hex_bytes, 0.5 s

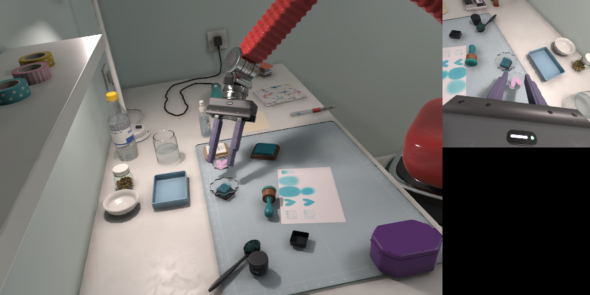R -65 538 852, -30 72 -62, -90 0 43, 46. Camera 598, -6 50 86, 99 12 0

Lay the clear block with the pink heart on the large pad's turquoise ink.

8157F67AC800800800B76
